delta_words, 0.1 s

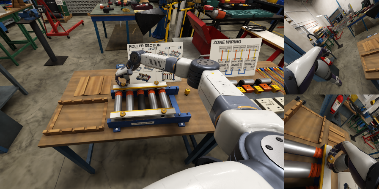R -121 520 588, 1 100 0, -97 1 25, 23, tips 15 28 124, 24 65 125, 6 67 125, -10 40 61, -20 39 56. L -530 170 88, -19 91 38, 41 42 -81, 96, tips 15 12 123, 21 -106 124, 4 -106 125, -13 -107 122, -28 -104 102. Base. Camera 654, 0 72 69, 100 0 0

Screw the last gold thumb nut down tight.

R right 0 cw 19 close 15t501513497i499492498m500494498r500500497l500500499 L left 1 tipaway 0 B500500500
